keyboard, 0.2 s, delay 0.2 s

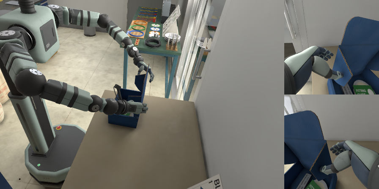R 36 628 709, 14 55 83, 98 5 -20, 59, tips 11 3 104, 17 75 105, 3 75 105, -10 76 102. L 71 628 936, -10 55 -83, -100 -4 9, 60, tips 11 -3 104, 18 -75 106, 3 -76 105, -10 -76 102. Base. Camera 1628, 6 62 78, 100 -9 0

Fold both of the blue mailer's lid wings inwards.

R> z2 L> thumb 1 0 0
